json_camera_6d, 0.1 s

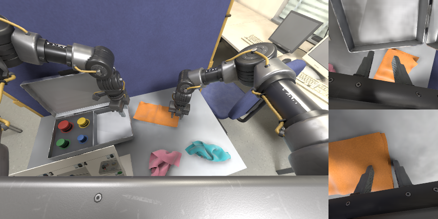R 76 44 759, -6 55 83, 98 18 -5, 42. L -206 7 642, -1 55 83, 5 -83 55, 40. Base. Head 0 56. Camera 669, 0 -56 -83
{"right": {"position": [0.076, 0.044, 0.759], "rotation": [0.174, -0.817, 0.550, 0.983, 0.179, -0.046], "gripper": 0.042}, "left": {"position": [-0.206, 0.007, 0.642], "rotation": [-0.999, -0.044, 0.023, 0.050, -0.832, 0.553], "gripper": 0.040}, "base": [0.000, 0.000, 0.000], "head": [-0.002, 0.981]}

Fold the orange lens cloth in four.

{"right": {"position": [0.073, 0.045, 0.761], "rotation": [0.174, -0.814, 0.554, 0.982, 0.185, -0.038], "gripper": 0.038}, "left": {"position": [-0.206, 0.007, 0.643], "rotation": [-0.999, -0.044, 0.023, 0.050, -0.831, 0.554], "gripper": 0.040}, "base": [0.000, 0.000, 0.000], "head": [-0.002, 0.981]}
